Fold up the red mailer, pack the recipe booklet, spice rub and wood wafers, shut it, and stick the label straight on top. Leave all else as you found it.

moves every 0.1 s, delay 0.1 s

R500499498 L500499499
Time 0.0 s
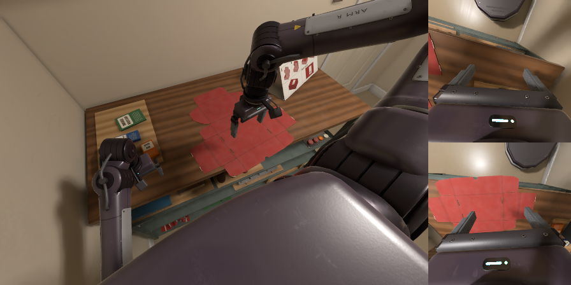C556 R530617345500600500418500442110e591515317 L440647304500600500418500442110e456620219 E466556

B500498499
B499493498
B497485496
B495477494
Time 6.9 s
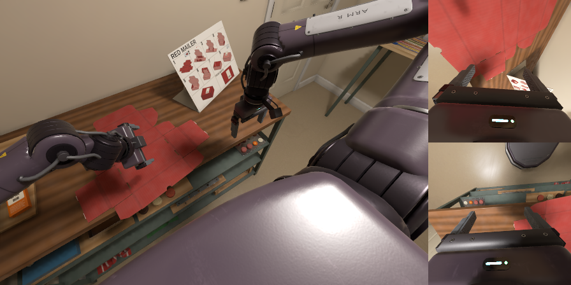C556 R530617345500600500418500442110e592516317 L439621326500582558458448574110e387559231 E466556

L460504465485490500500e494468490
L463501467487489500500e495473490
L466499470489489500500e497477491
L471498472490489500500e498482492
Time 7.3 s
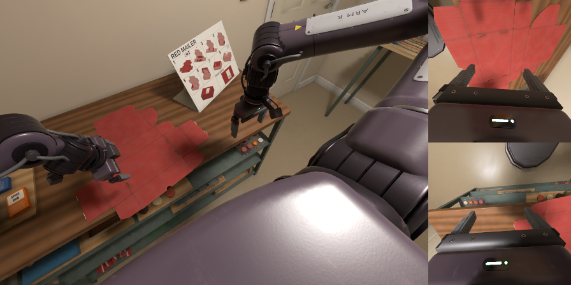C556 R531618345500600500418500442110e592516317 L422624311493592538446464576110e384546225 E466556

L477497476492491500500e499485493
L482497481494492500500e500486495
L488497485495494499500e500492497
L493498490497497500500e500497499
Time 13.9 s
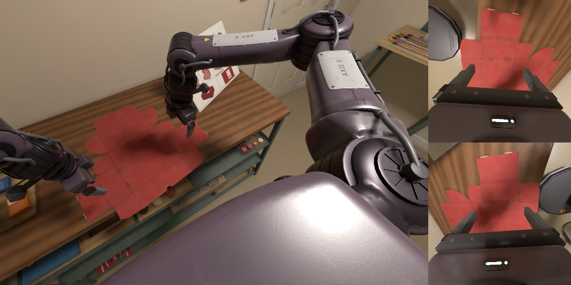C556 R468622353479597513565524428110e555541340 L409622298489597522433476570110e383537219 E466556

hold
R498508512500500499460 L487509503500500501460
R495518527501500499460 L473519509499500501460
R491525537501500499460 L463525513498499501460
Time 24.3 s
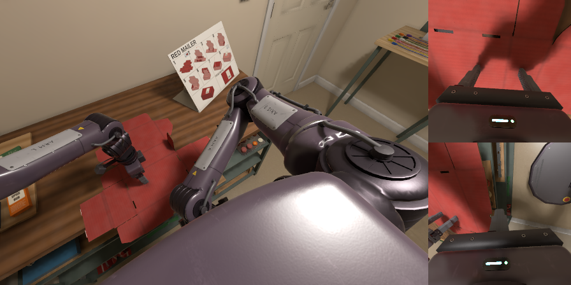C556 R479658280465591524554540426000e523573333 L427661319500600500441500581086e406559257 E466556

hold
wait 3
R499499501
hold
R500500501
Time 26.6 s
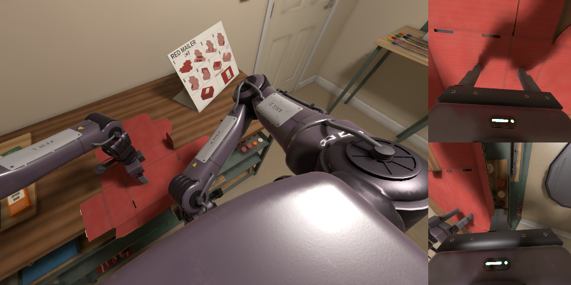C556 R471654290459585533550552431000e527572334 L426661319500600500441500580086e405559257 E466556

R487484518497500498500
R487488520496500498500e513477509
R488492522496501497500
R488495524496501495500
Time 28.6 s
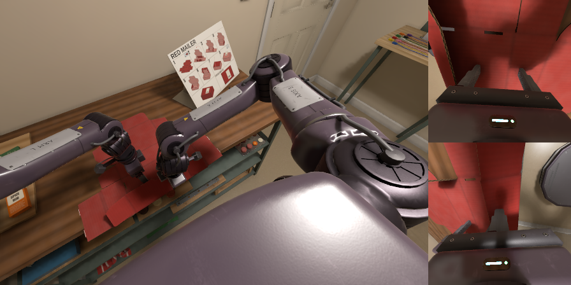C556 R459653313471594520556534424000e536561338 L426661319500600500440500580086e406559256 E466556

hold
L500497498
L499494499
L495495504
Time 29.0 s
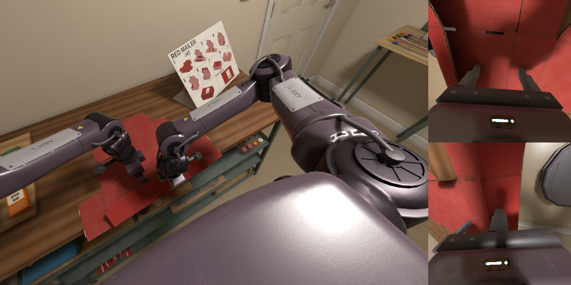C556 R459653313471594520556534424000e536561338 L427661319500600500441500580086e406559256 E466556

L492498508500499500500
L492500508
L495502505500499500500
L497505501
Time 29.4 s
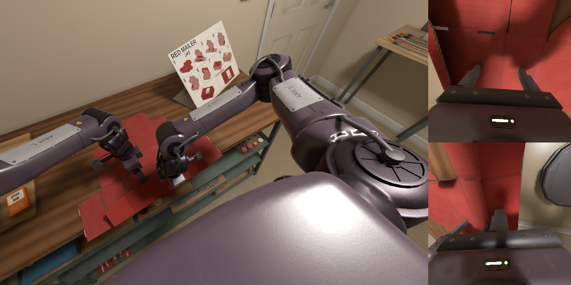C556 R459653313471594520556534424000e536561338 L424660322500600500440500580086e407558257 E466556

L499508499
L500509499
L500511499
hold
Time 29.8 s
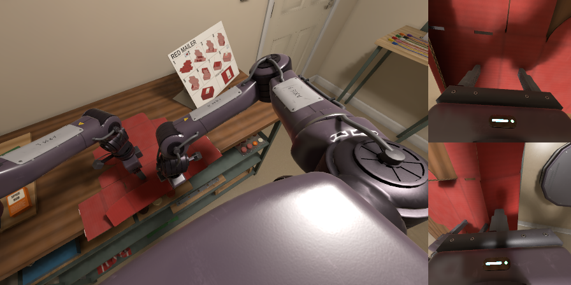C556 R458653313471593521556534424000e536561339 L423662324500600500439500579086e408560259 E466556

L500512498
hold
hold
R498505501498500499500
R497507503
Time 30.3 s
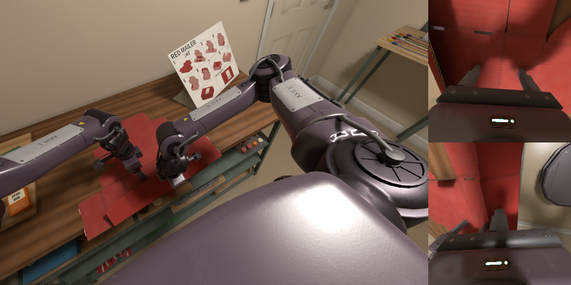C555 R458653313471594520556534424000e536562339 L423662324500600500439500579086e408560259 E466556

R496509504498499498500
R494511506
R494511507
R493512508499500500500
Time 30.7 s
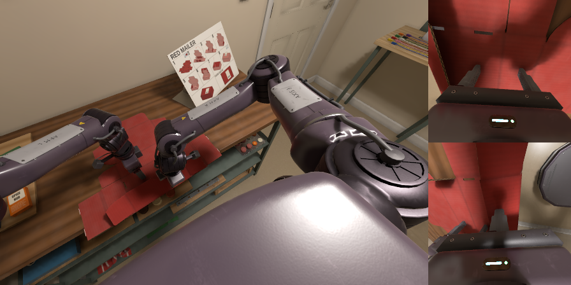C555 R457655315473595518557531424000e534562340 L422662324500600500439500579086e408560260 E466556

R493512508499500500500 L501512499
R495511507
R500503507502500501500
R507494505504501502500
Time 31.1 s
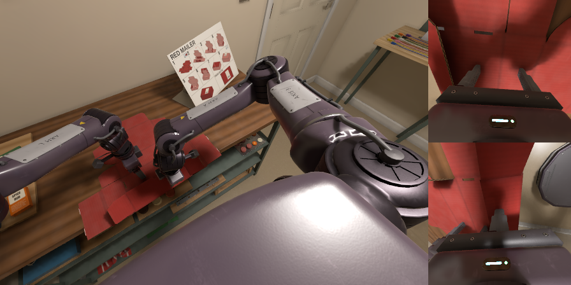C555 R456655316474595517558530424000e533563340 L422662325500600500439500579086e408560261 E466556

R517487503505501501500e512490503
R526484500504501500500
R533486497503501499500
R537490498503501499500
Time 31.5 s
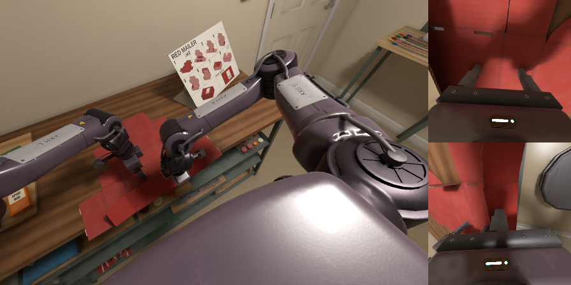C555 R464650315472593523557535425000e540559340 L423662324500600500439500579086e409560260 E466556

R542498504501501499500
R547505510500501499500
R545509513500502500500e557495491
R538510515e550494487
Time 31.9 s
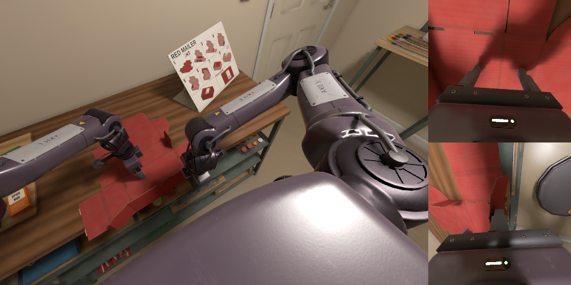C555 R482649317474593526556536425000e558557340 L423662324500600500439500579086e409560260 E466556

R514506518499500499500
R489501520498500499500
R471498520497500498500
R463497517495500496500
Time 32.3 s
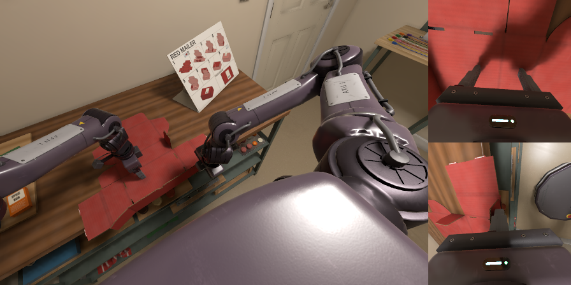C556 R489652325474593525555535424000e568555337 L422662324500600500439500579086e408560259 E466556

R460498503495500496500
R462498490495500497500e453501506
R468500480496500497500e456502503
R473501476498500498500e462503501
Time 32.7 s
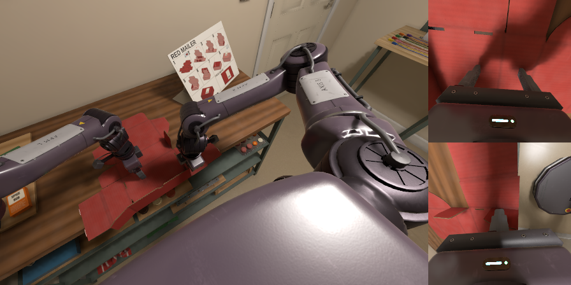C556 R473651327480596517557526422000e550555341 L423662324500600500439500579086e409560259 E466556

R483504471500500500500
R491506470502500502500
R497505476503500502500
R499501485502500502500 L501510498
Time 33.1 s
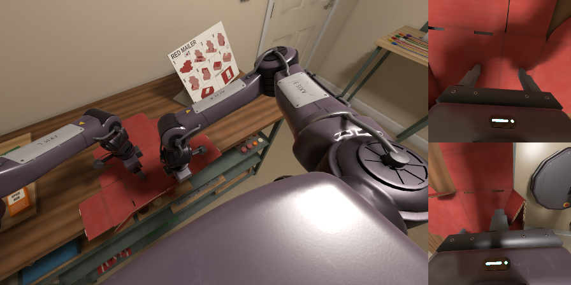C556 R466652315480597517557526422000e537558340 L423662324500600500439500579086e409560259 E466556

R498488498501500501500 L501502498
R495474511501500500529 L503494496
R494466522502500499500 L511491489
R496465527503500497540e500472503 L521491480
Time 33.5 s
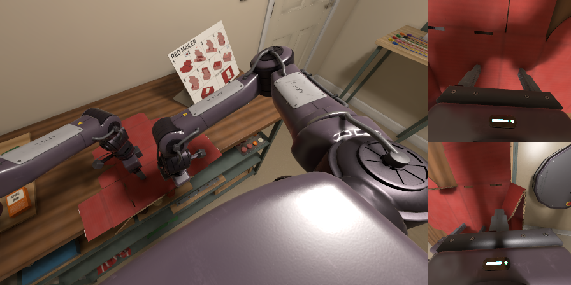C556 R465647313479596519557528423000e537556339 L424661322500600499439501579086e408559257 E466556

R495475534503500497540e501475501 L532495468e489498491
R491488542501501497540e502487501 L539498463e492501493
R486500552496502496540e496497500 L527504475
R482506558492503495540e486501499 L511509490
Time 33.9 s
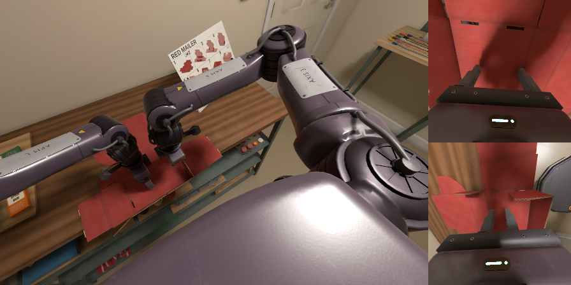C556 R461636329483596522557528423032e537547340 L437658311500600500439500579086e403558254 E466556

R481508554491503495540 L502513498
R483507543493502495540 L500515499
R491503523496501498535 L500511498
R498501506499501500500
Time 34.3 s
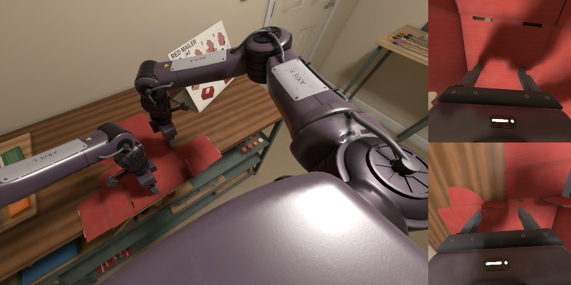C556 R453639351492599511556514418089e528548338 L440661309500600500439500579086e403560253 E466556

hold
hold
hold
hold
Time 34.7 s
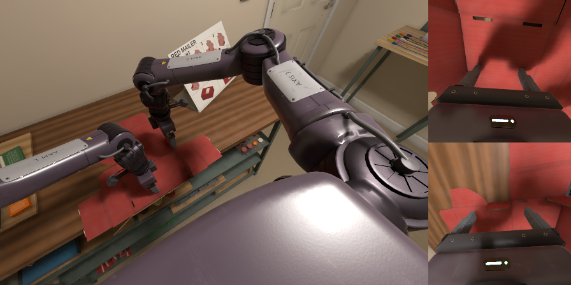C556 R452640354492599510555513418110e527548338 L439661310500600500439500579086e403560254 E466556

R499500499
R499501499
hold
R500500500
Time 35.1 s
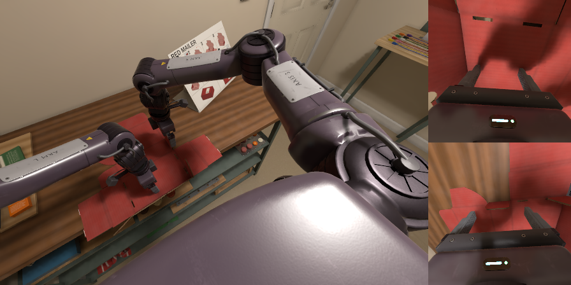C556 R452640353492599510555513418110e527548338 L439661310500600500439500579086e403560254 E466556

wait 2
R500515500499500499500
R499530501498501498500
R499530500498501497500
R500519499497501497500
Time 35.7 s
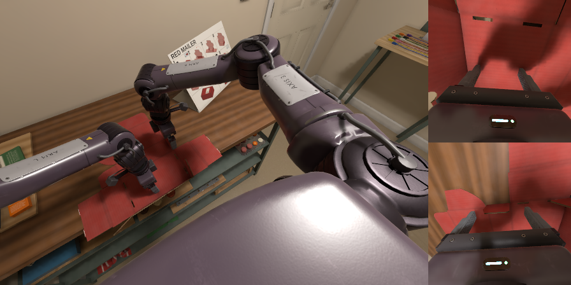C556 R452647354493599508555511417110e524552338 L439661310500600500439500579086e403560254 E466556

R504507494496501497500
R507496490496500497500
R510487487494500496500e498487500
R511482485492500494500e494482498
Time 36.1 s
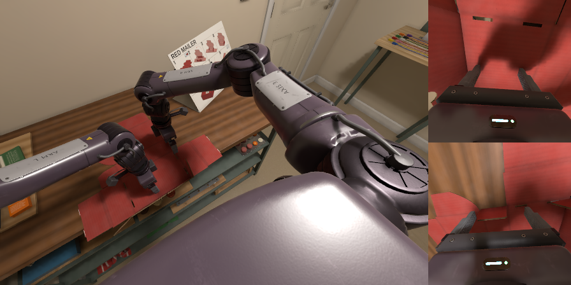C556 R453651351498600503555504416110e522554336 L439661310500600500439500579086e403560254 E466556

R513482482491500493500e492481498
R514484479491500494500e496483499
R516488477492500494500e498486499
R518492477493500494500e500488500
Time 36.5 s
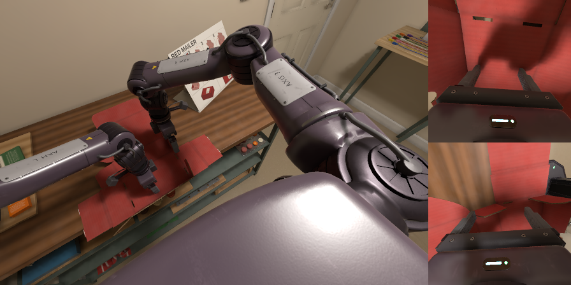C556 R457642346505600493554491417110e521545336 L440661309500600500439500580086e404560254 E466556

R518498477494500495500e503490501
R518503477e505492501
R518507477496499497500e507496502
R518509478e507502502
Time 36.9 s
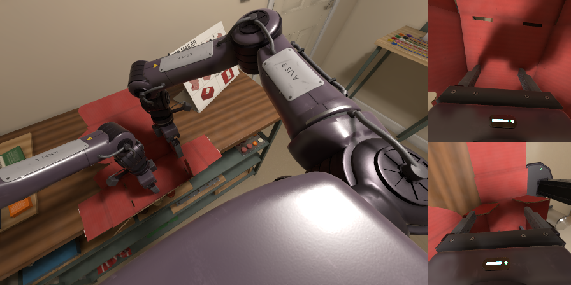C556 R463639338509599488554485417110e524539337 L439662310500600500439500579086e403560254 E466556

R516512479e506508502
R513513483
R510511489498500499500
R507509495499499500497
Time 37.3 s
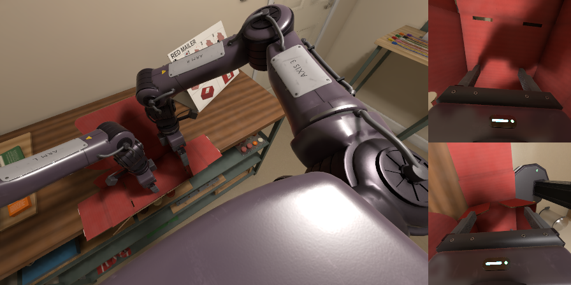C555 R469640330510599487554484417109e528539339 L439661310500600500439500579086e403560255 E466556

R504507498500498500500
R502507501501498500484
R499507502501498500500
R499507501500498500488
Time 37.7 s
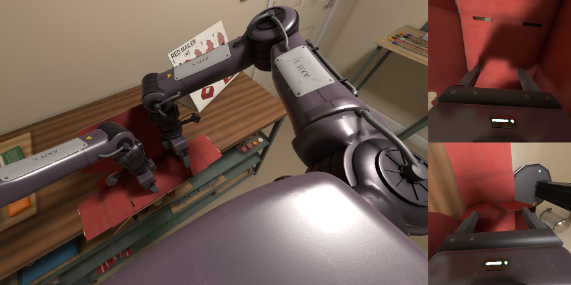C556 R470641329508599490556488418094e531539339 L439661310500600500439500580086e403560254 E466556

R497508503502498502500
R497509503503498502491
R496511503504498503500
R496510502504499503495
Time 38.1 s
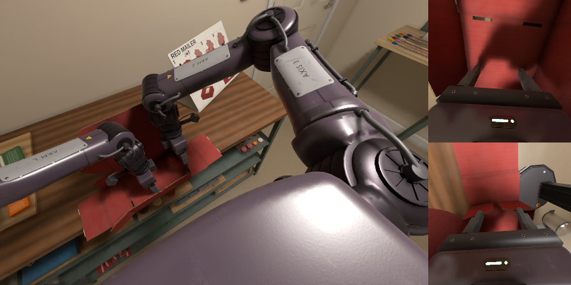C556 R468642331506600494558492419071e530540339 L439661310500600500439500580086e403560254 E466556

R497511502503499503500
R497511501503499503500
R499511501
hold
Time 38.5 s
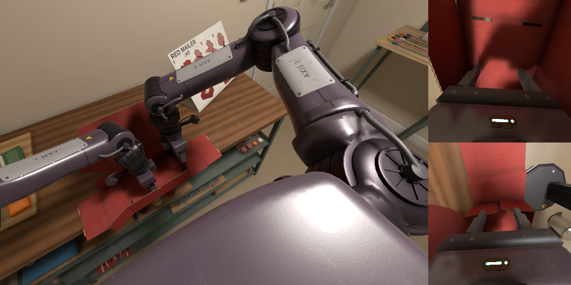C555 R466643332500600500560500420063e531540340 L439661310500600500439500579086e403560255 E466556

hold
L497495495500500500460
L493478491500501500460
L486464486502501501460
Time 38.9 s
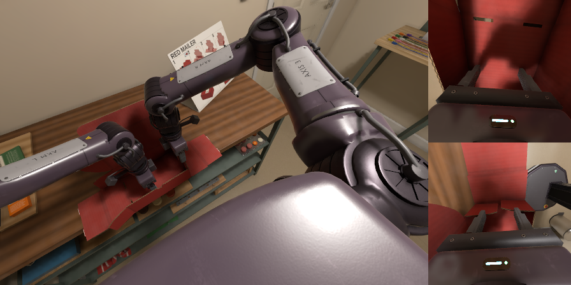C556 R466643332500600500560501420063e531540340 L438660309500600499439501580086e402560254 E466556

L479462477503500502500e475475475
L470466467503500503460e470475463
L465472458504500503460e468481451
L473484450504500501460e470489444
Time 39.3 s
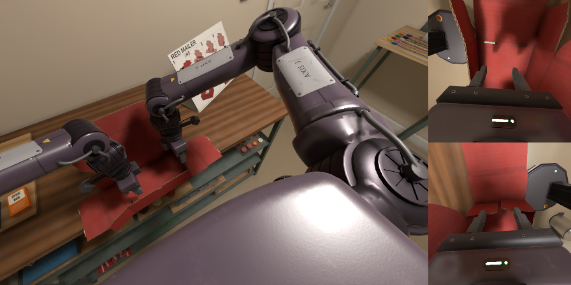C556 R466644332499600501560501420063e532540340 L430645299497600504440495580049e391550241 E466556

L484494447503500499460
L497500448502500498460
L504504455501500497472
L503515473
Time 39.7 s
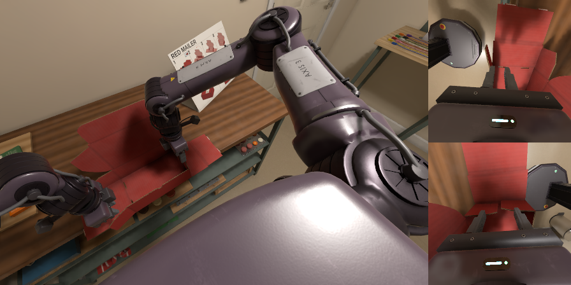C555 R467643332500600501560501420063e532540340 L423640276497599510440490579014e381547216 E466556

L499523492499500499500
L495519505498500499500
L491517512
L486517522
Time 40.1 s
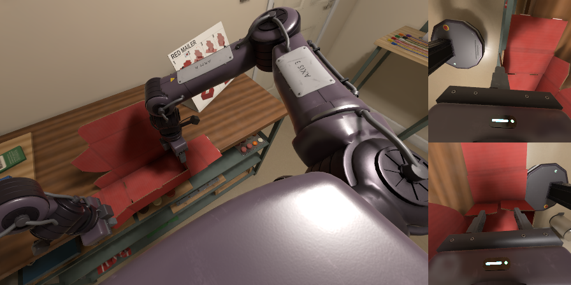C555 R466643333499600501560501420063e531540341 L422645271499599510440491580000e379550210 E466556

L484516531e504503523
L493515539e508503536
L507503544e511501541
L521498535
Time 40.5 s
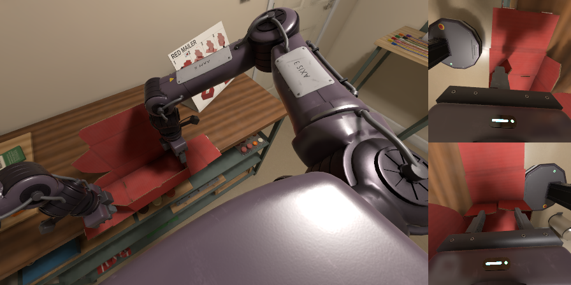C555 R467644332501600499560499420065e532540340 L418649282500600509440493580000e382551219 E466556

L530497526
L533498516
L531499508
L529499500
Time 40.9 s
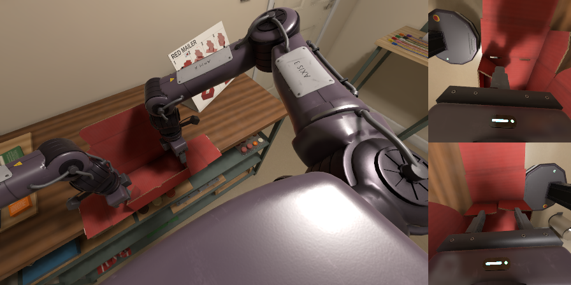C556 R467644332500600500560499420065e532540339 L428649293500600508440493579000e387553233 E466556

L526498494
L516491493
L507483495e499491500
L500480497e497488497
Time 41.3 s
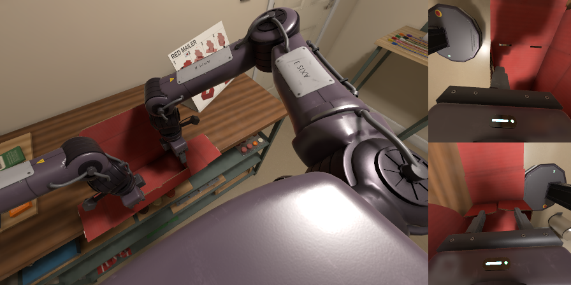C556 R467644332500600500560499420065e532540339 L439647292500600509440493579000e390554238 E466556

L492481498502500501500e494489491
L472488499508499503500e484492472
L452495500514499504500e478495451
L442501500517498503500
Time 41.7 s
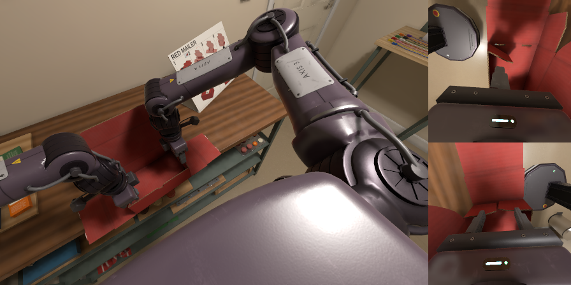C556 R466644332500600499560499420065e531540339 L433640292497599514439487579000e386549232 E466556

L441504501518498501500
L441511501519497498500
L442515503520497496500
L449516512518497497500
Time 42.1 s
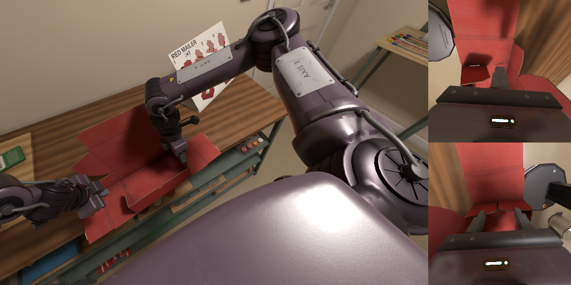C556 R467644332500600500560499420065e532540339 L408642292495592540437466570000e380551201 E466556

L459514523516497498500e502509490
L473511529512497498500e500507508
L486508529509498498500e500509516
L504504523506499499500e500509515
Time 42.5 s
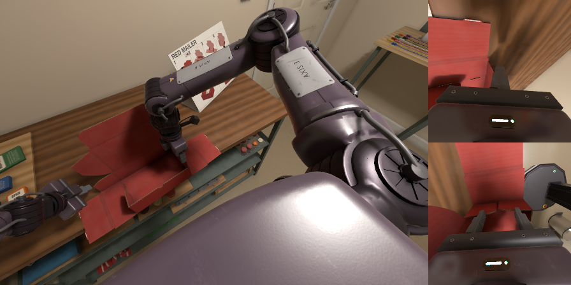C555 R467644332500600500560499420065e532540340 L389648299496580560432454557000e381555193 E466556

L518500514504499500500e500506511
L524499497e500501500
L524500482498500502500e500499491
L529500479494500506500e500500498
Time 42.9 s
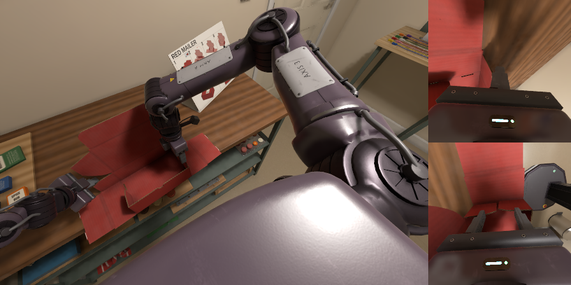C556 R467644332500600499560499420065e532540339 L393649304495576565431450553000e381557195 E466556

L536500484491501509500e499500514
L541501495489501510500
L541501505488501510500
L537500516489501508500
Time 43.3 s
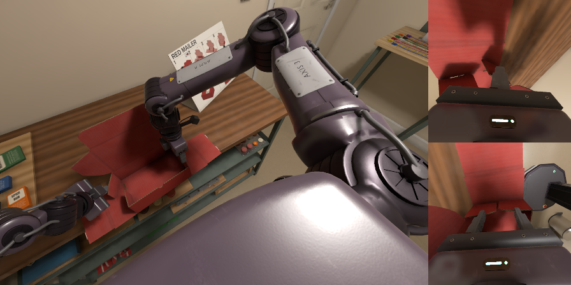C555 R467644332500600500560499420065e532540340 L408649298486583555438450560000e381557201 E466556

L530499523491501507500
L523499526493500505500
L517499526494500503500e518502546
L509499526496500502500e516499535
